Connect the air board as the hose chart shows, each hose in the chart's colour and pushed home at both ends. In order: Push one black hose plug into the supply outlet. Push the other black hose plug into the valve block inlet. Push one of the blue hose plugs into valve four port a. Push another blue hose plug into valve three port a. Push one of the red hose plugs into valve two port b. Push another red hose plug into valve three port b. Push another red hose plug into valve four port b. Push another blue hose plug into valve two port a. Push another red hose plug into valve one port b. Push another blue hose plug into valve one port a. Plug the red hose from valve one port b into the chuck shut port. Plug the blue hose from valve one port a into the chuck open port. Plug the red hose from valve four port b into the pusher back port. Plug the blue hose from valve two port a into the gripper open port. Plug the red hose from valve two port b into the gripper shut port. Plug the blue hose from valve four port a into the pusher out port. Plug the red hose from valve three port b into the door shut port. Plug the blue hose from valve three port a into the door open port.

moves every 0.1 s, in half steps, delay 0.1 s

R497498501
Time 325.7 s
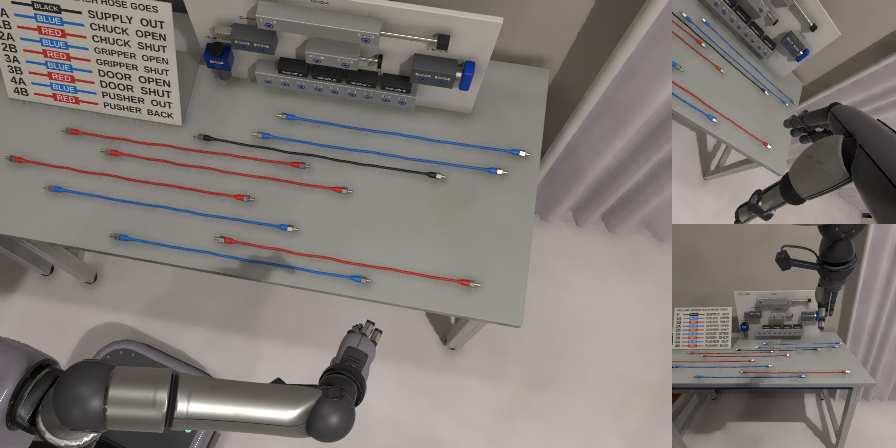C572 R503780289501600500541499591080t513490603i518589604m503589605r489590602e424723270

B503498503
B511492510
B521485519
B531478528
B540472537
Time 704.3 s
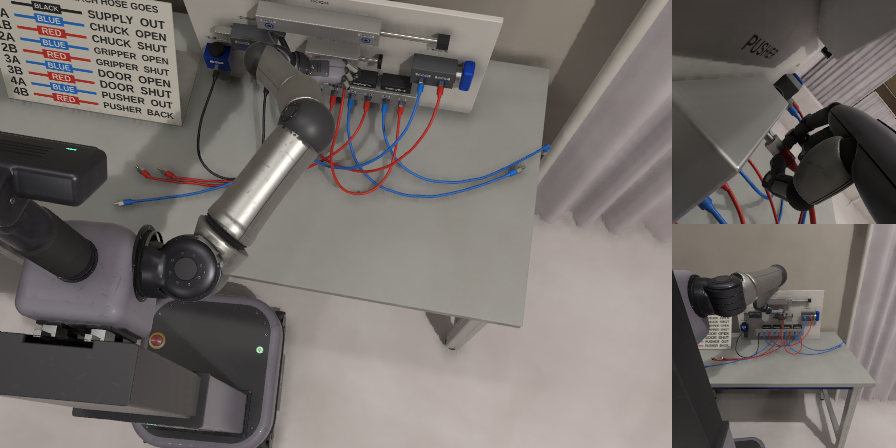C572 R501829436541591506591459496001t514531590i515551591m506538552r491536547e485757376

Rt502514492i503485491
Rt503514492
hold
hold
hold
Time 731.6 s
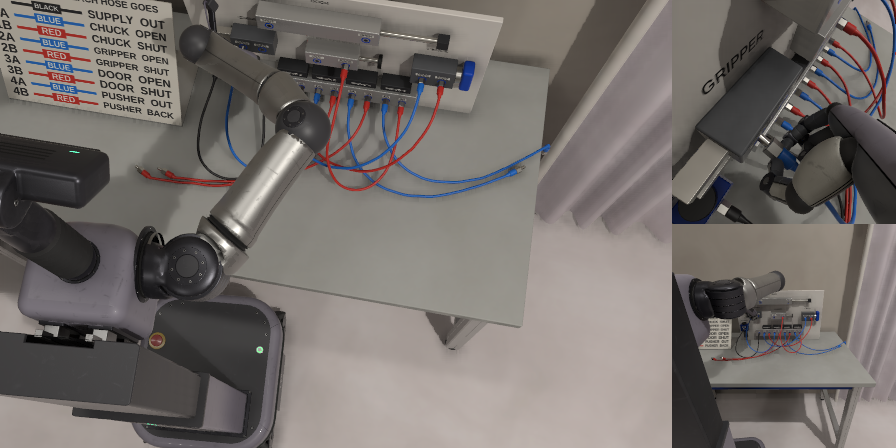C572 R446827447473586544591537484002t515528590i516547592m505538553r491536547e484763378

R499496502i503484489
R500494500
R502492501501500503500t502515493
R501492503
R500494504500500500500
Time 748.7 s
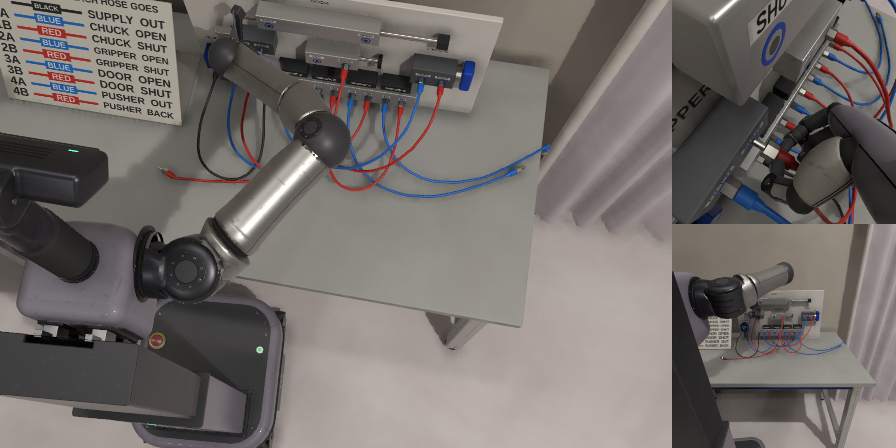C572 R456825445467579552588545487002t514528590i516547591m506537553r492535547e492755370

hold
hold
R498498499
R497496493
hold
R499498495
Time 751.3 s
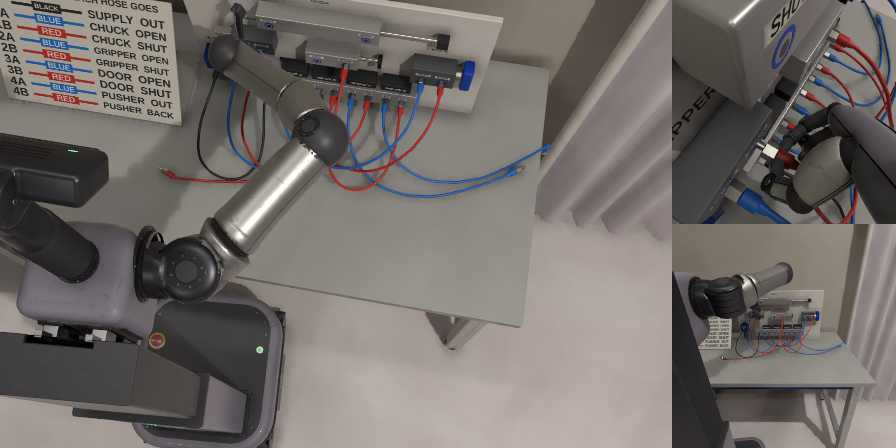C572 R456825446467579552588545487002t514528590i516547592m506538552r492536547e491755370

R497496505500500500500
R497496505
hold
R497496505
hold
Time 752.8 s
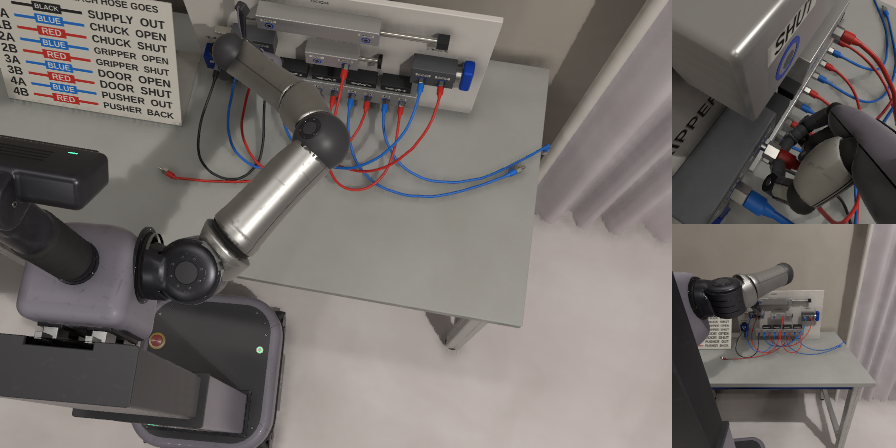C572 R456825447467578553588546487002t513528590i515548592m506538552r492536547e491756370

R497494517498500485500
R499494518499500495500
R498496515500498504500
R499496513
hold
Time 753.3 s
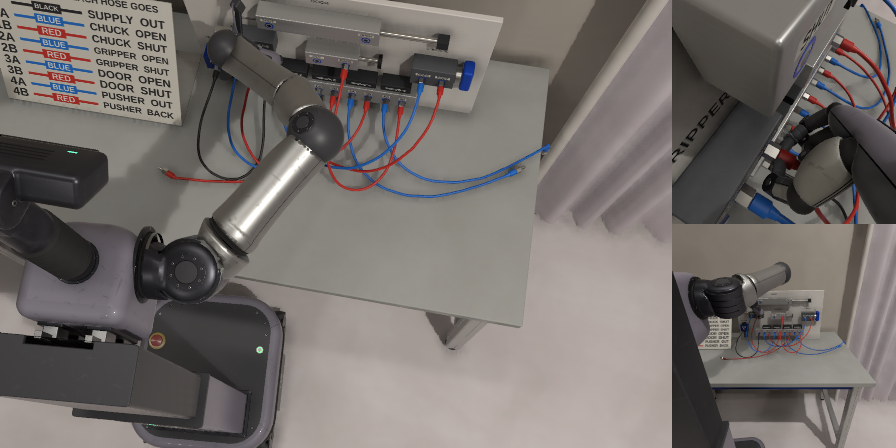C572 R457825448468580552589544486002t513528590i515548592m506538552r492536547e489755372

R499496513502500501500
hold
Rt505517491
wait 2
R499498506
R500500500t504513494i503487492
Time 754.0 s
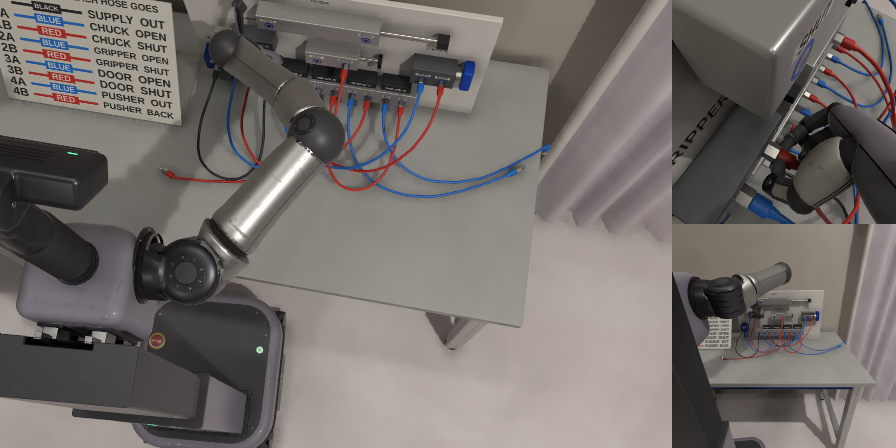C572 R457825448468579552588545486002t513528590i515548592m506538552r492536547e489755372

R499500497t501505498i501495498
R500500496t500499500i500501500
R500494493505500496500t499498500i500502500
R501486487510502492500t499497500i499503500
R500480481514504488500t499496500i499504499
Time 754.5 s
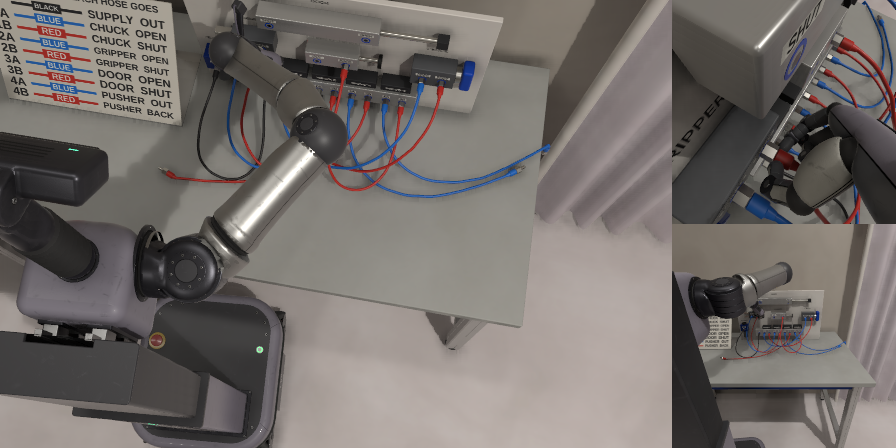C572 R457824447469578554589543488006t513525591i515550592m506538552r492536547e491755370

R498478476515504486500t500495500i499507499m500499504r500499504
R492484474515504486500t501498500m500499505r500498505
R491488476514504488500t501500500m500500505r500498506e505500496
R491494483511502490500m500500505r500499504
R496496491m500500505r500500503
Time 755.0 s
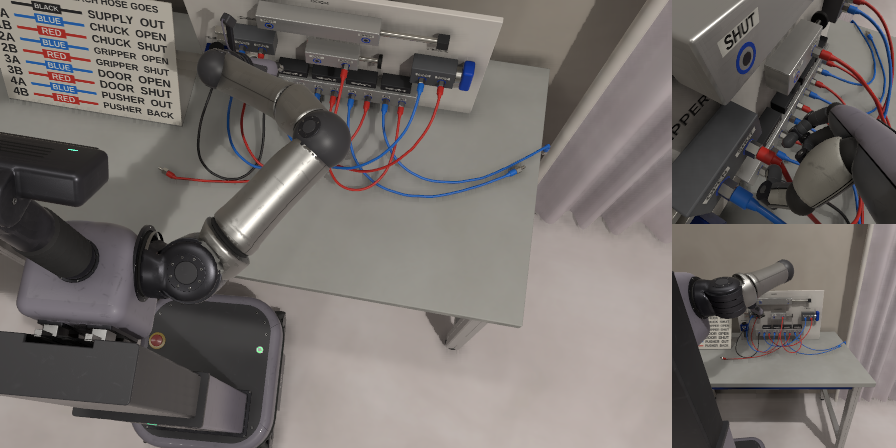C572 R456821443479574564593536489012t514522591i514557591m506537559r492534554e492753369

Rm500499504r500500502
hold
hold
R498484485500504496500
R496474472498506492500
R495474474e487460495
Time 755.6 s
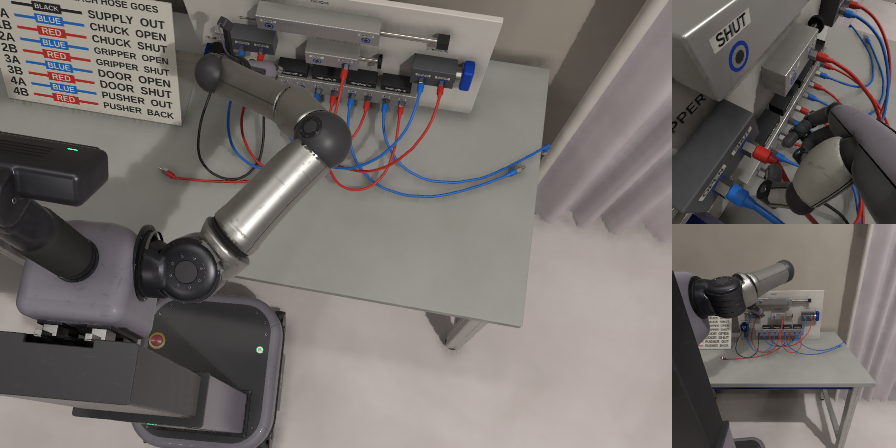C572 R457820441481574564593534489012t514522591i514557591m506536562r492534555e492752368

Re470440499
Re456424504
R498498499e446420505
Re436420506
R499498497501500498500e428424504
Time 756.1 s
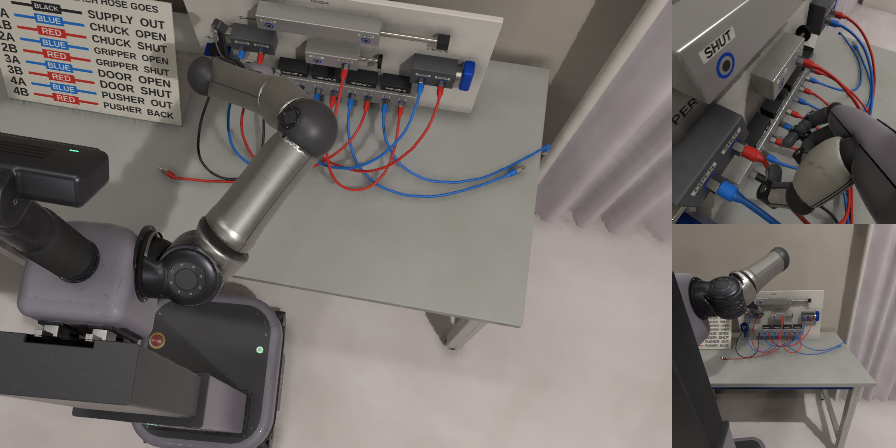C572 R456818439483575564594532487012t514522591i514557591m506536562r492534555e483737369

Re419428503
Re412434503
Re403440503
Re397448501
Re391458500
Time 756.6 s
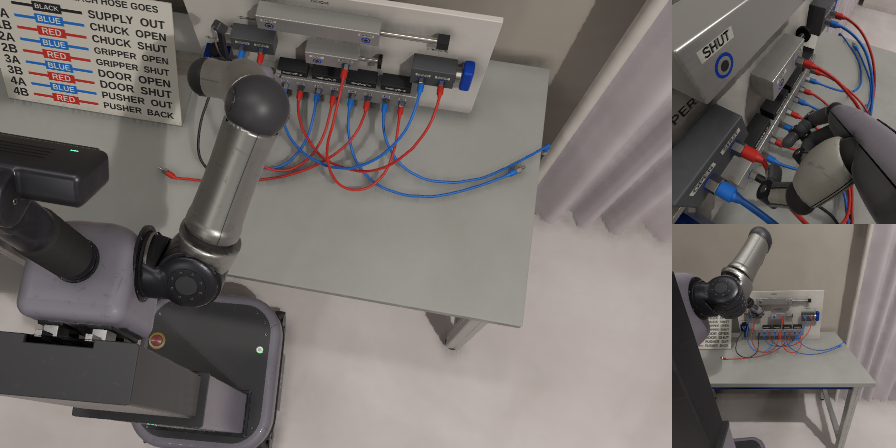C572 R456818439484575564594531488012t514522591i514557591m506536562r492534555e463723370

Re386468500
R498498499e384478499
R499494497t501499500i500501501e388486496
R500476477498504492500e410480479
R502454454496510484500t500499500i500501500
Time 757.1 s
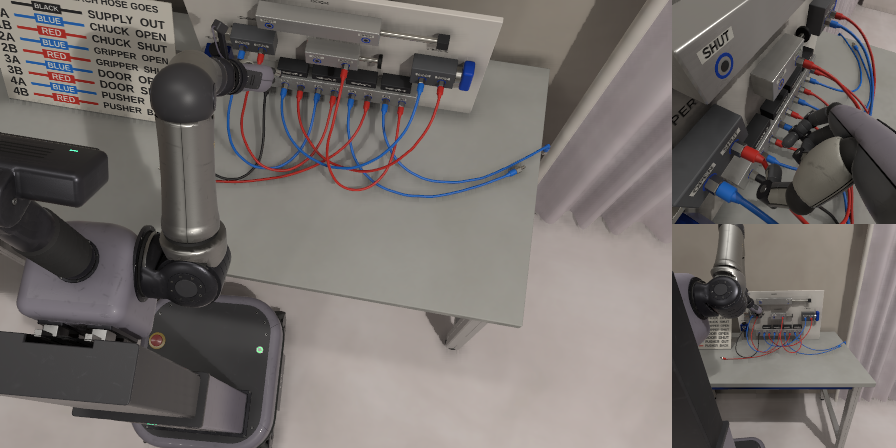C572 R456817438484575564594531487012t514522591i514557592m506536562r492534555e439718369

R519448437495516481500
R542454434494520483500
R560460438495524485500
R568462440495524485500
R568460440495526485500
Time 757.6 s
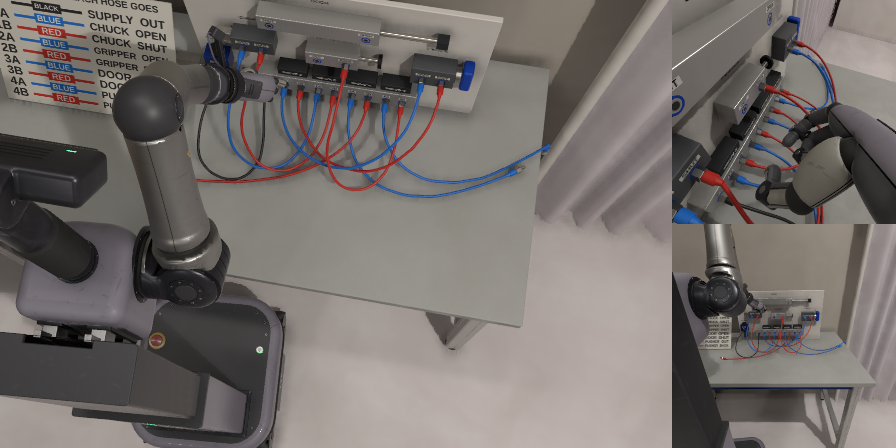C572 R464807426502578562595519474013t514521591i514558591m506536562r492534555e437710359

R568458440495526485500e506478462
R565458441497526486500
R567462442496526488500
R570472441494528490500e497488477
R575482440495530492500
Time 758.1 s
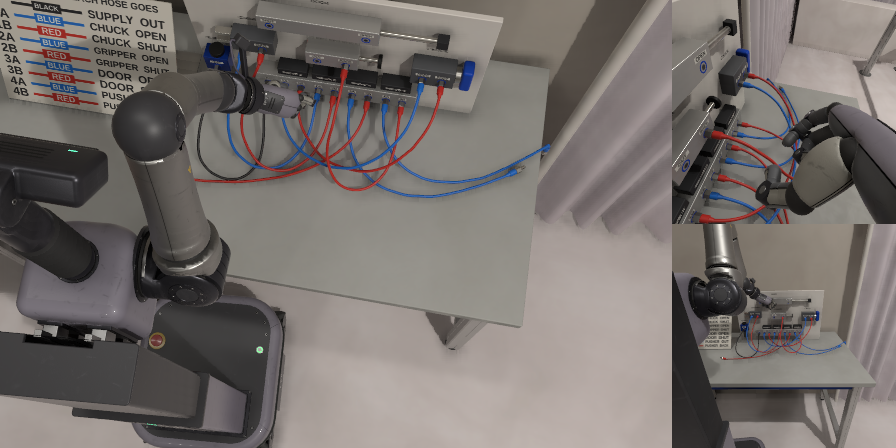C572 R480799413521579557589509455013t514521591i514558591m506536562r492534555e439706351

R577488441497530493500
R576490443497530493500
R576490443496532495500
R577492441496532495500
R576492443496532495500
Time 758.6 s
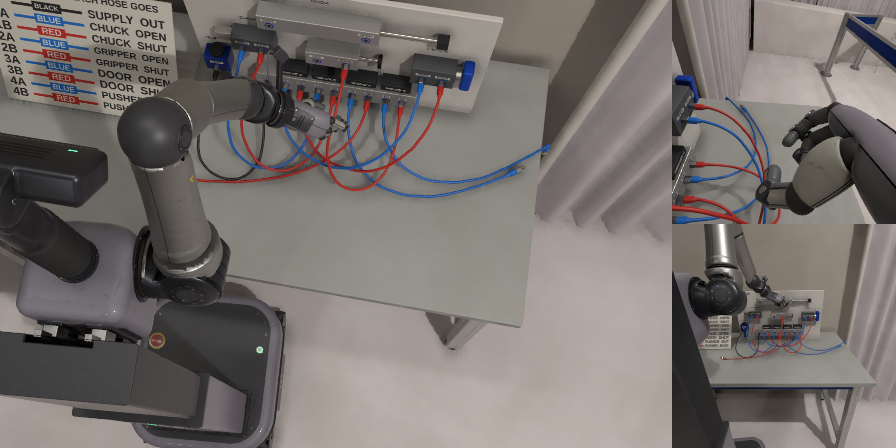C572 R500796398538580547575503434013t514521591i514558591m506536562r492534555e443705350

R575494445496530495500
R564494455498526496500
R548496466498520496500e514504508
R527496479
hold
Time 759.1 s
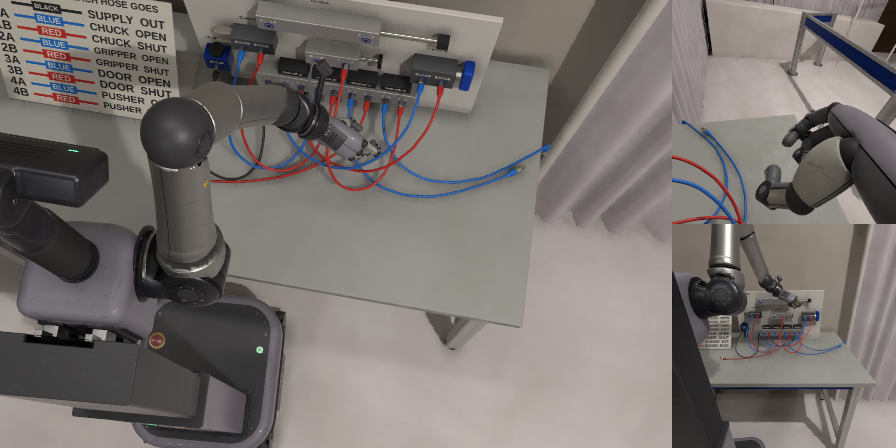C572 R513795389547579538563500422013t514521591i514558591m506536562r492534555e448706351

hold
hold
hold
B499498502
B497490509
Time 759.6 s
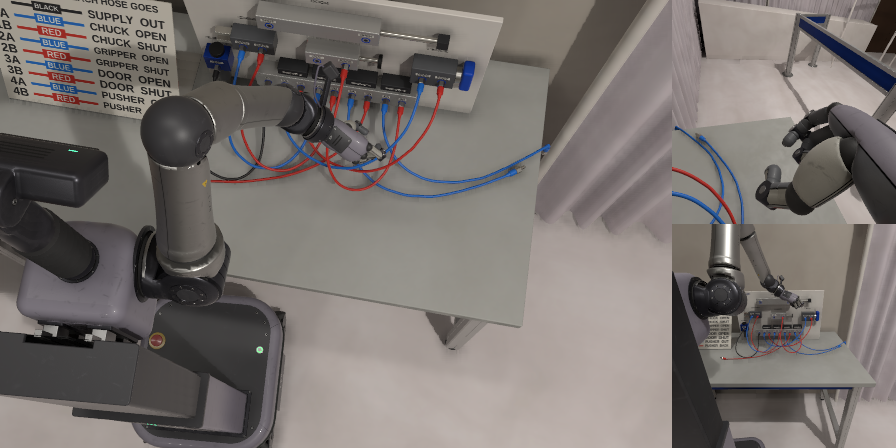C572 R513795388548579538562500422013t514521591i514558591m506536562r492534555e448706351

B494478520
B491465531
B488454540
B486446547
B485440552
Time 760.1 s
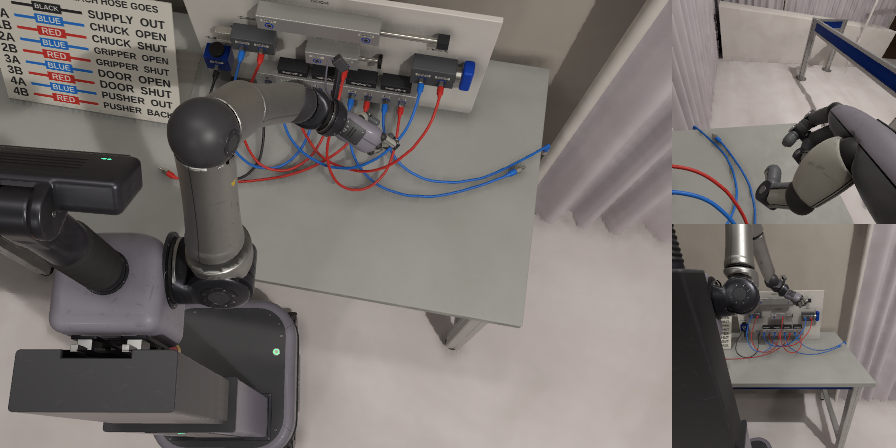C572 R523795396542579544573500431013t514521591i514558591m506536562r492534555e461706350

B485437555
B485437555
B485440553
B486446548
B488454541
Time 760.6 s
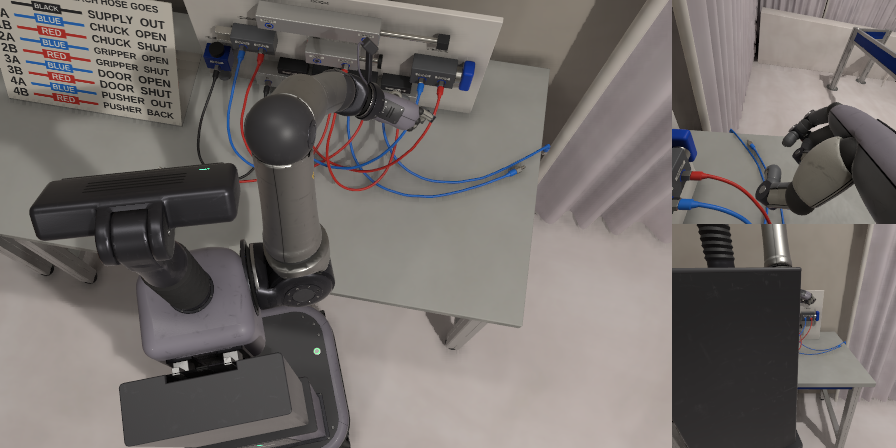C572 R536795409533579551584500446013t514521591i514558591m506536562r492534555e484706352

B491463533
B493475523
R495498501 B496488511
hold
hold
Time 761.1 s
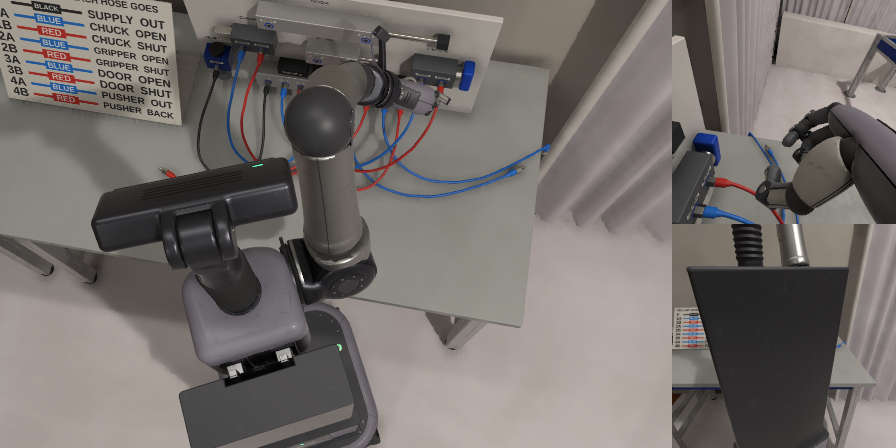C572 R539795413530579553587500451013t514521591i514558591m506536562r492534555e492706354

hold
hold
hold
hold
hold
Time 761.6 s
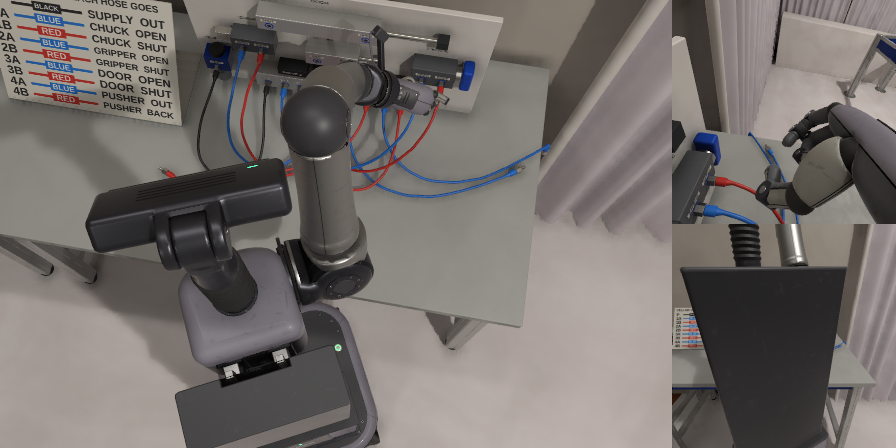C572 R539795413530579553587500451013t514521591i514558591m506536562r492534555e492706354

R514506497500502500500
R536514498500506500500t500501500
R563526496500510500500i500499500
R579532493500514500500
R588538489500516500500t500503499i500497499
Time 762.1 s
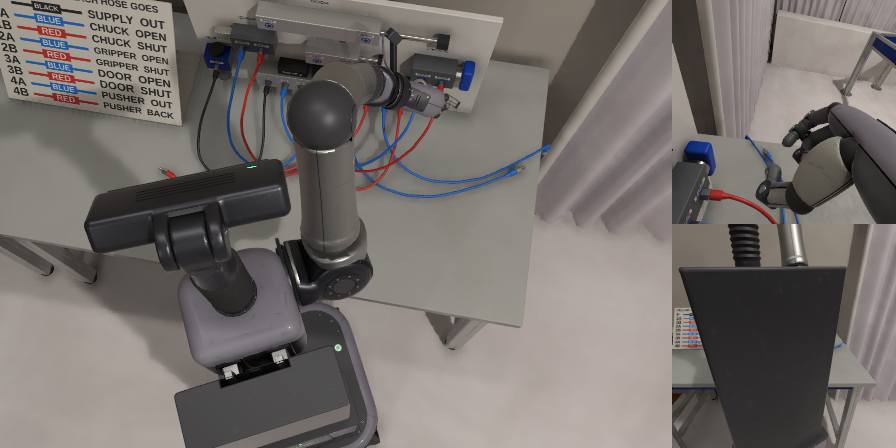C572 R548799413532579551585500447012t514522591i514557591m506536562r492534555e495708359

R592538487501516498500t500500499i500500501
R592538487501516498500t500502499i500498499
R590536486501516498500t500499500i500500501
R589536488500516500500t500501500i500497499
R589538488500516500500t501504499i501495498m500500498r500500498
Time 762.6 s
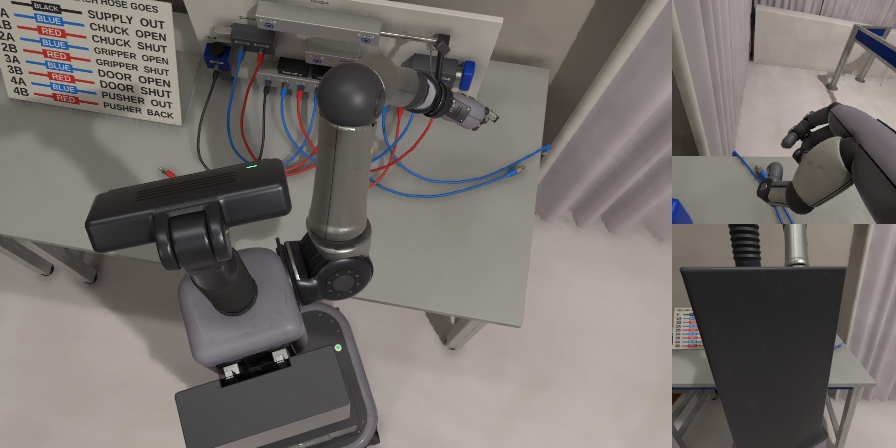C572 R568808410539579547577500437010t514523590i514556591m506536562r492534555e505715368

R579550493500516500500t500500501i500501500m500500501r500500501
R567564498501514498500t500499501i500502501m500500501r500500501e541562552
R556574503501514498500
R552580506501514498500
R551584505500514500500
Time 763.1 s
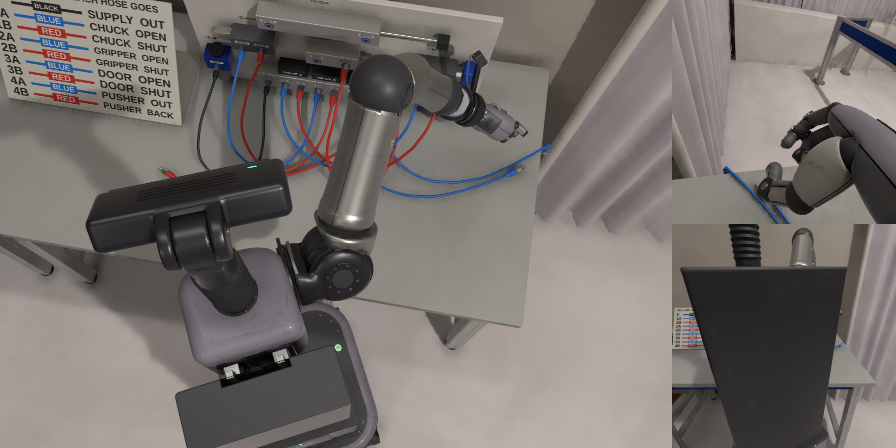C572 R584822410544579542570500428010t514523591i515556591m506536562r492534556e516729379

R551586505500514500500
R552584503500512500500
R555582502500512500500
R556582501500512500500
R553584501501514498500
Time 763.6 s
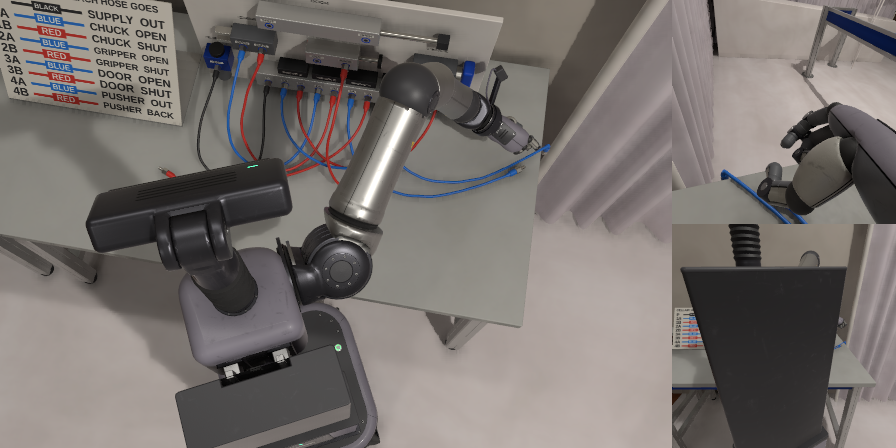C572 R596841411548580537562499422010t514523591i515556592m506536562r492534556e527747384

R542586504501512498500
R532590510500508500500e527604505
R523592512502506501500
R520590514502504501500
R514576511
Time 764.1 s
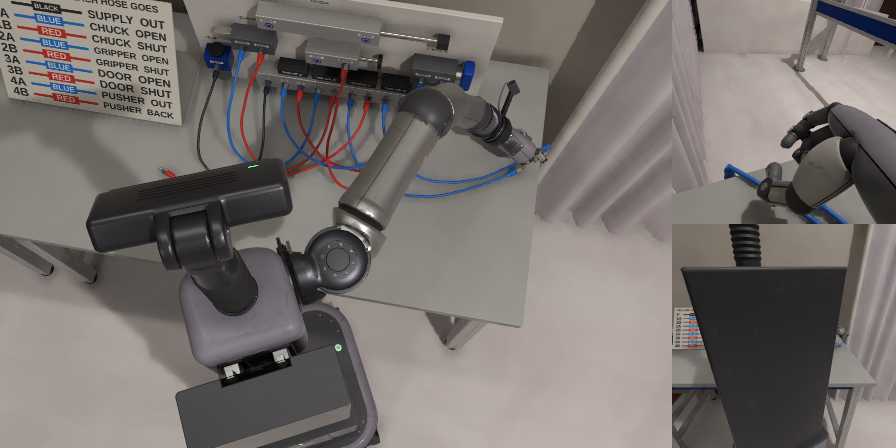C572 R604862413551579534556499417010t514523591i515556592m506536562r492534556e534770385

R510558506500502500500
R505532503
hold
hold
hold
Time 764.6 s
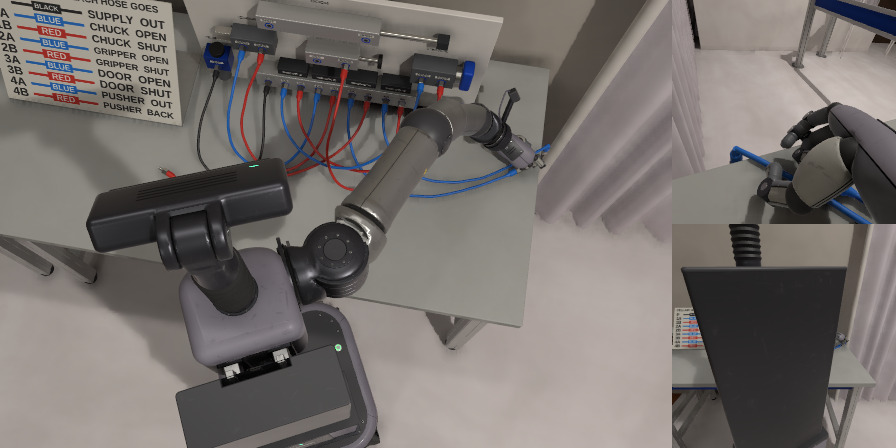C572 R605869414551579533556499417010t514523591i515556592m506536562r492534556e535781384

R509510508500502500500
R520522514500504500500t500501500
R522528513i500499500
R516524508
R505516503
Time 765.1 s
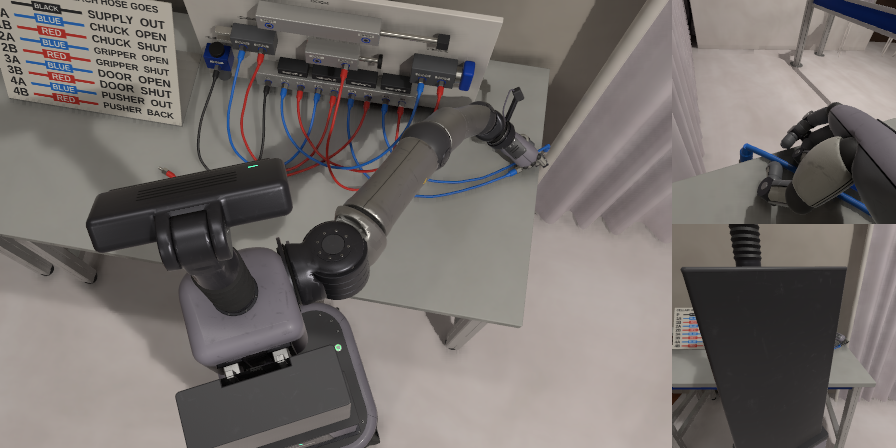C572 R609874417551579532554499416009t514524591i515555592m506536562r492534556e535791380

R500510500
hold
hold
hold
R498504499503500499500t500503500i500496500
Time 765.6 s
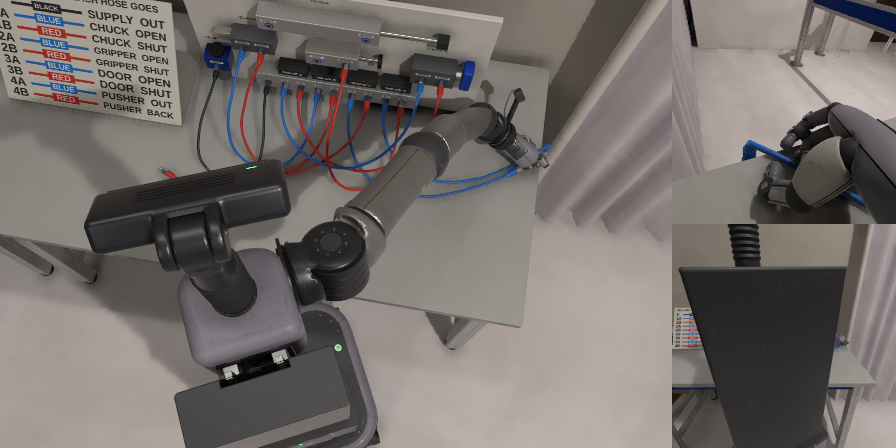C572 R609875417551580532554499416009t514524591i515555591m506536562r492534555e535794379

Rt500504500i500495500
Ri500495500
Rt500503500i500495500
Ri500495500
Ri501495500
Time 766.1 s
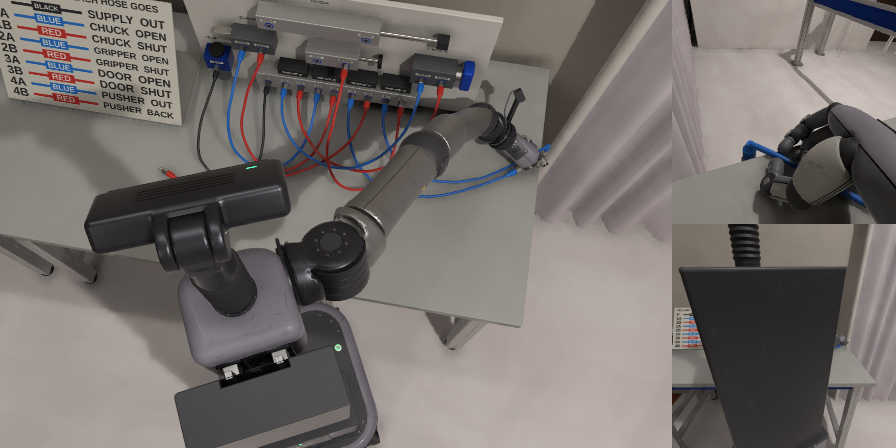C572 R609875417551580532554499416001t514529591i515548592m506536562r492534555e535794379

Rt500503500i501495500
Rt500504500i501495499
Rt500504500i500495499
Rt500505499i500495498
Rt501502498i501497498
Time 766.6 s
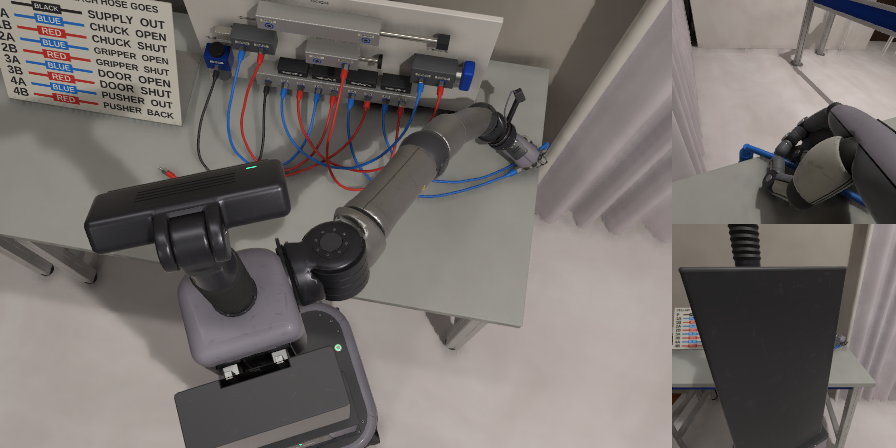C572 R609875417551579532554499416000t514531592i516544593m506536562r492533555e535794379

Rt501506496i501494496m500500498r500501499
Rt502509495i502491494m500500497r500500497
Rt501510495
Rm500500497r500500498
R496504502m500500497r500500498
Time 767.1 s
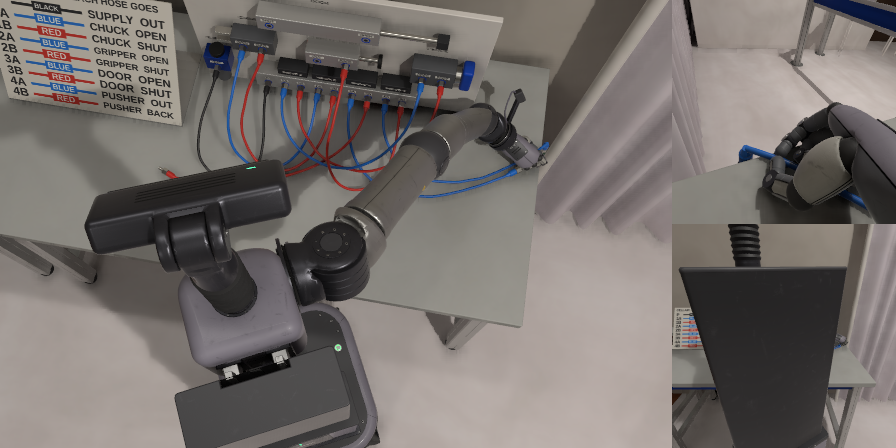C572 R609875416551579532554499416000t514530591i516544592m506536559r492534553e535794379

Rr500500498
Rm500500497r500500498
Rr500500498
Rm500500497r500500498
Rr500500498
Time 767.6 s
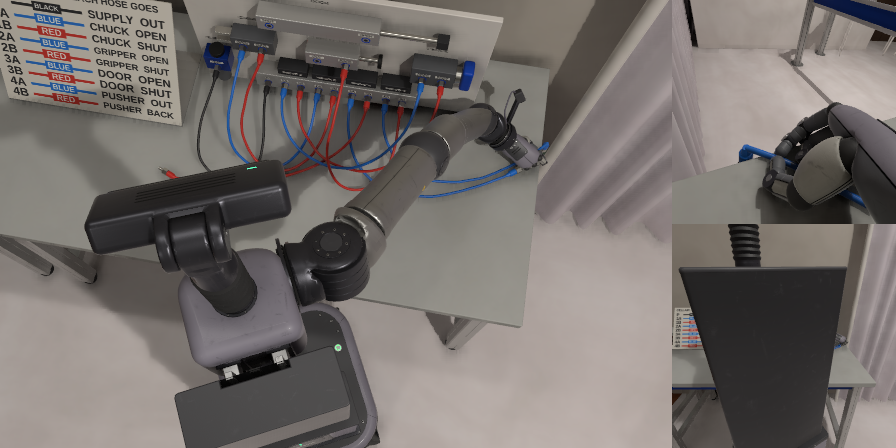C572 R609875416552579533554499416000t514531591i516544592m506537555r491534550e535794379

Rm500501498r500501498
Rr500501498
hold
Rr500501499
Rr500501499
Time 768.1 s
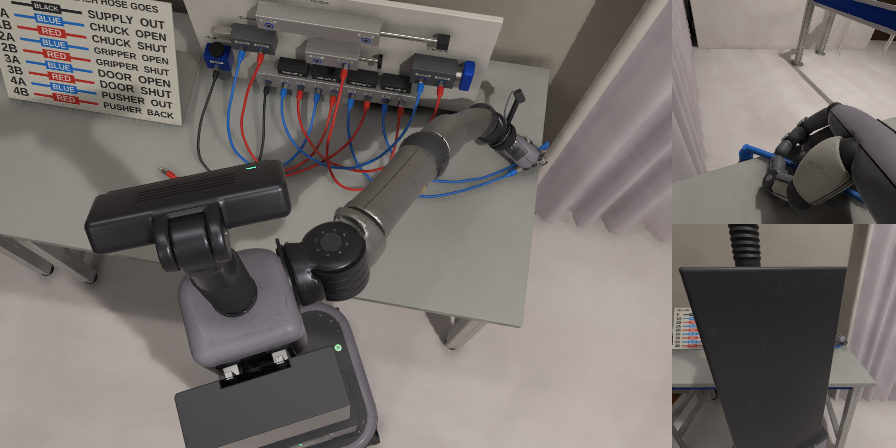C572 R609875416552579533554500416000t514531591i516544592m506538553r491535548e535794379

hold
R496502500
R496494500
R497486501
R497478501
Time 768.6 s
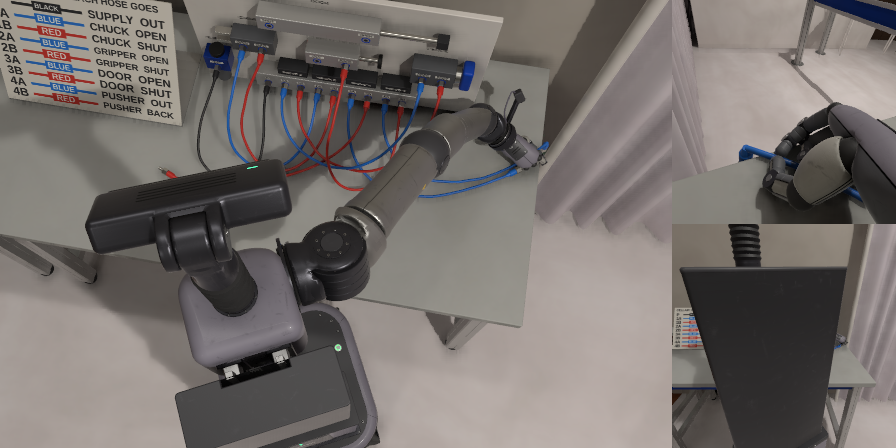C572 R609874417551579533554500416000t514531591i516544592m506538553r491536547e535792380

R498474499t501508496i501493496
R497470498t501505497i501495497
R498472496
R498480496m500500501r500500501
hold
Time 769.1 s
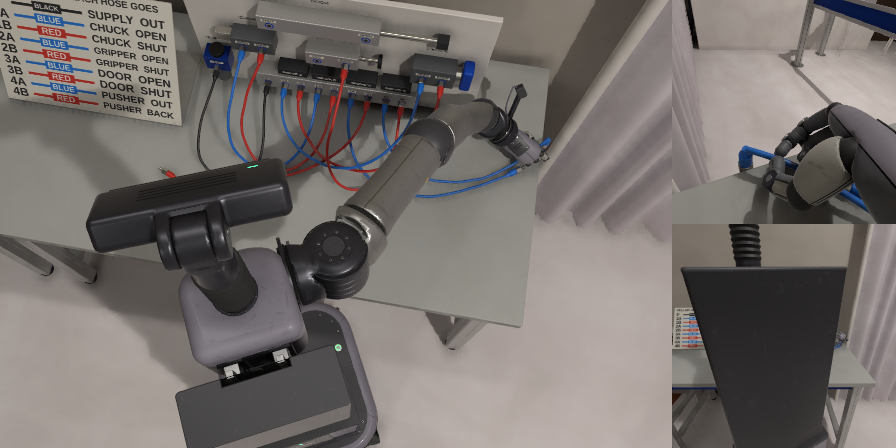C572 R609869417551579533554500416000t514530591i516544592m506538553r491536547e536785382

hold
hold
hold
Rm500500501r500499501
hold
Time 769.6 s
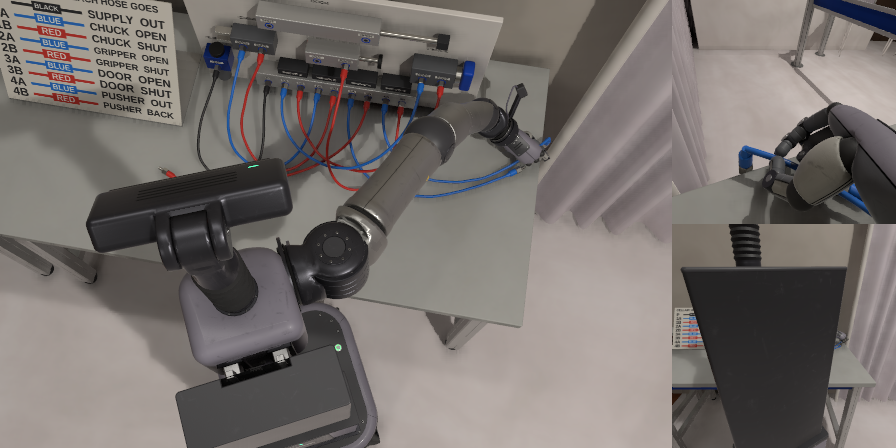C572 R609869417552579533554500416000t514530591i516544592m506537554r491536548e536784382

hold
hold
hold
hold
hold
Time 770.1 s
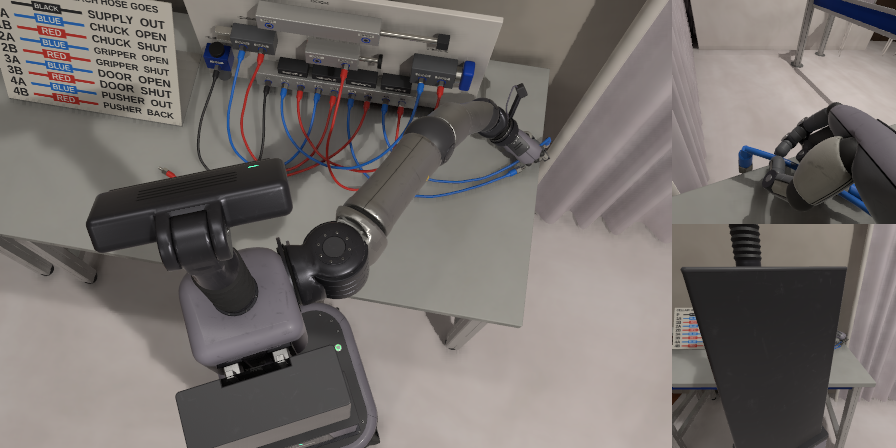C572 R609869417552579533554500416000t514530591i516544592m506537555r491535549e536784382

hold
hold
hold
hold
hold
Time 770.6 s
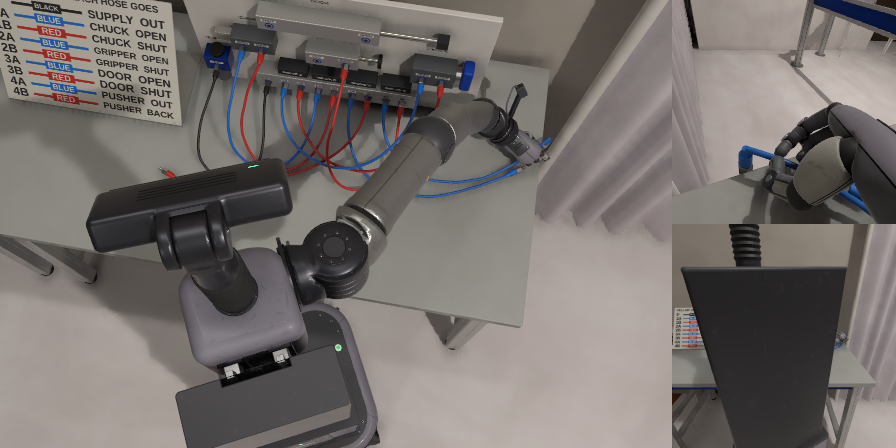C572 R609869417552579533554500416000t514530591i516544592m506537555r491535549e536784382

hold
hold
hold
hold
hold
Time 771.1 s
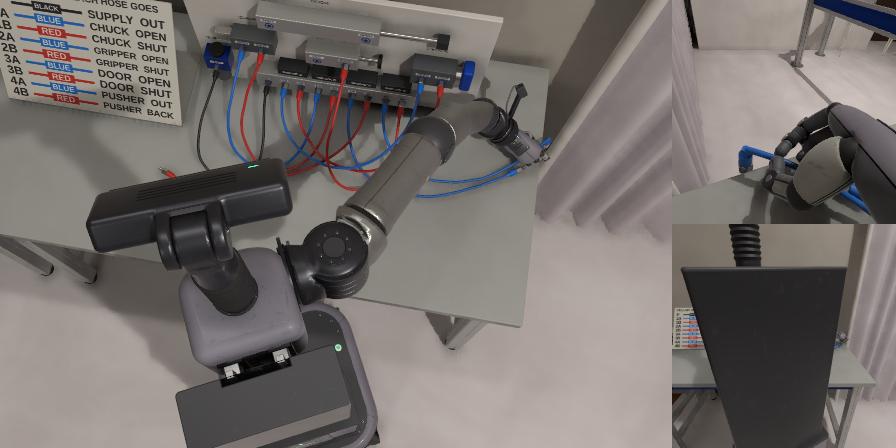C572 R609869417552579533554500416000t514530591i516544592m506537555r491535549e536784382

hold
hold
hold
hold
hold
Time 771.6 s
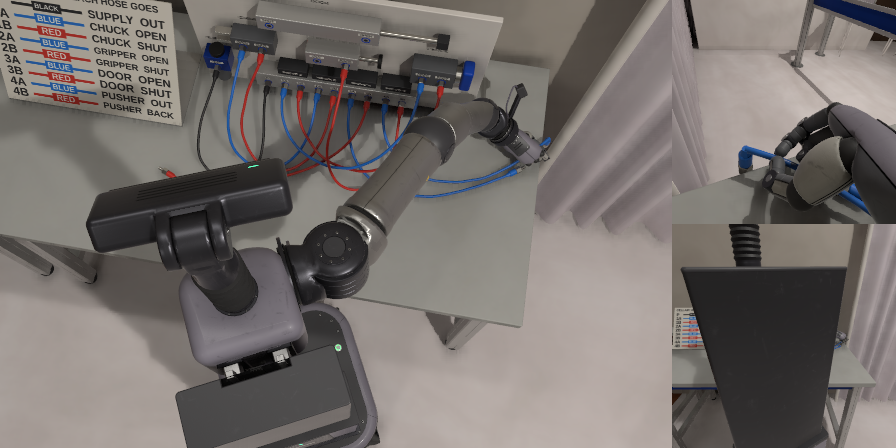C572 R609869417552579533554500416000t514530591i516544592m506537555r491535549e536784382

hold
hold
hold
hold
hold
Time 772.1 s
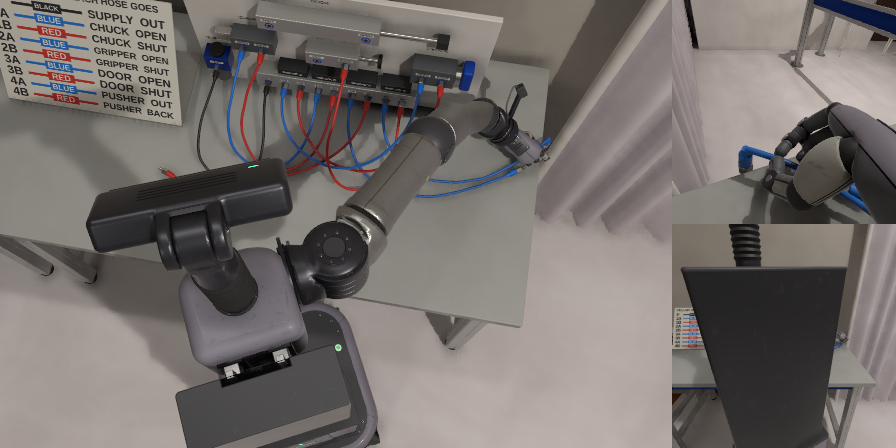C572 R609869417552579533554500416000t514530591i516544592m506537555r491535549e536784382

R499484497499500502500
R499470495
R498450492498502503500
R496440488498504503500
R494444475497508505500
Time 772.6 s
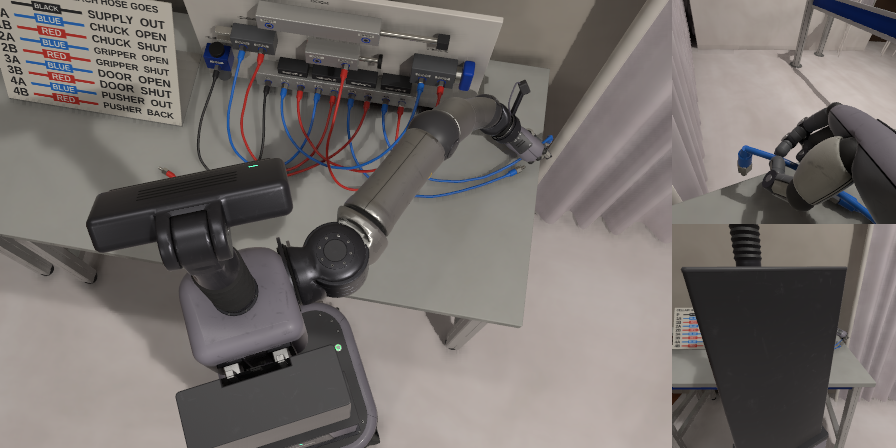C572 R609862416550580532553500415000t514530591i516544592m506537555r491535549e538776382

R490458462497512505500e509444496
R485474447497518505500
R483484439497520505500
R480490432497522505500
R481492430498522503500
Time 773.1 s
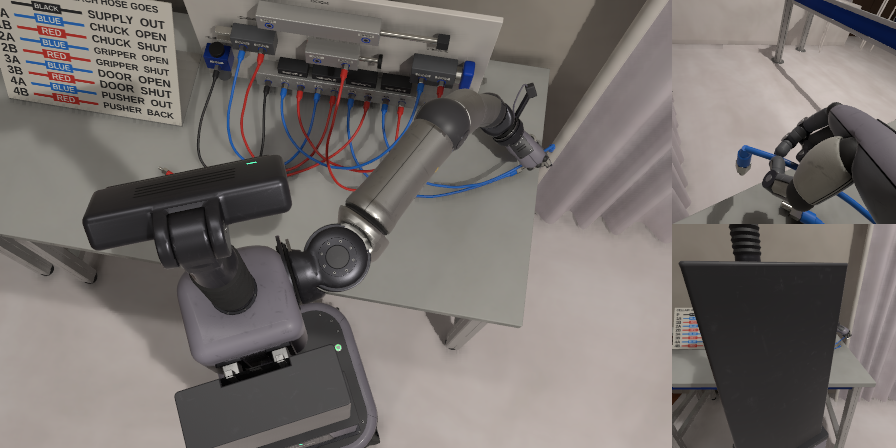C572 R606856405550583524543500410000t514530591i516544592m506537555r491535549e540764380

R479492429498522503500
R478492431497522505500
R474494434497522505500
R471498436498524503500e500482493
R466504440499526502500
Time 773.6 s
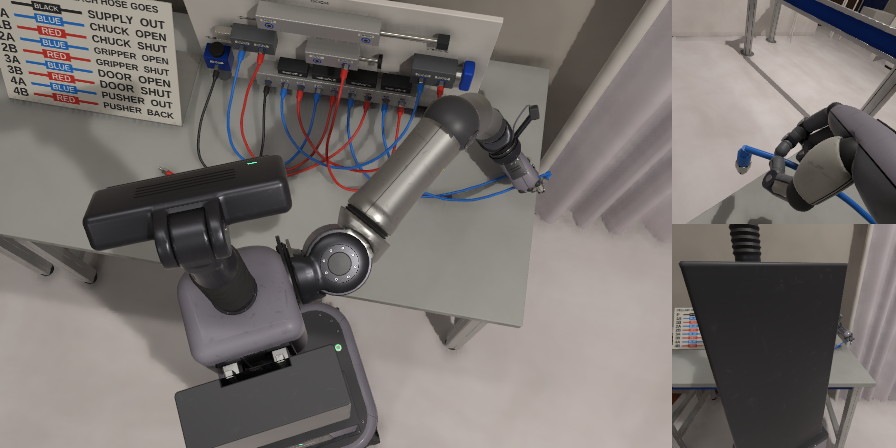C572 R601856390551585514527500404000t514530591i516544592m506537555r491535549e542758378

R459508443499528502500
R456508446500530500500
R456508446498530499500
R456510446500530500500
R455512450500528500500
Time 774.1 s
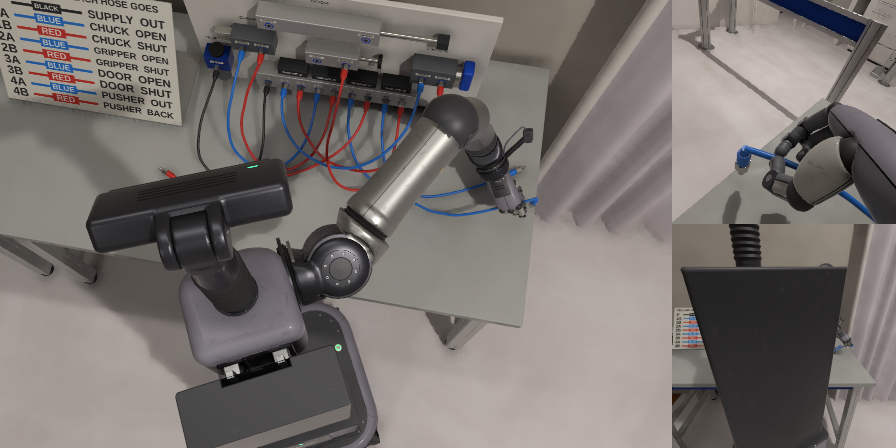C572 R592858377553585503505500400000t514530591i516544592m506537555r491535549e542756378

R453524462499524497500
R451536480499518495500
R450546494499514495500
R451550501500510493500
R447550503500508493500
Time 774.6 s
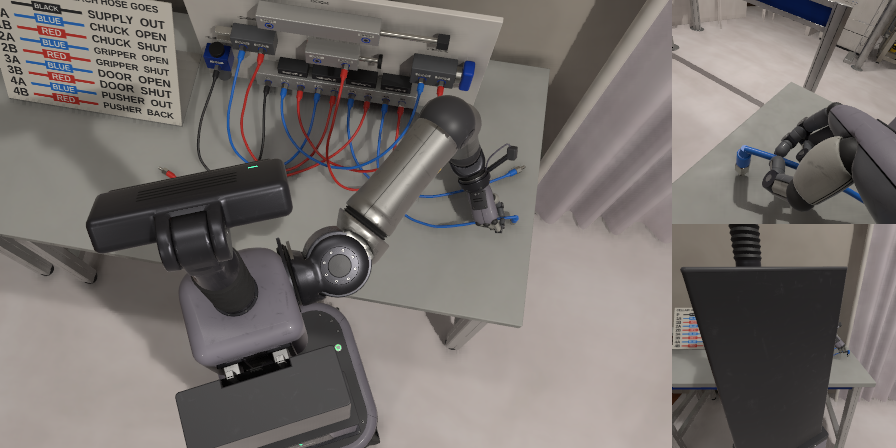C572 R582866372555583495491499400000t514530591i516544592m506537555r491535549e540762380

R446550505500504493500t501505498
R454540507
R465528507
R479514504t501506498
Rt501505498
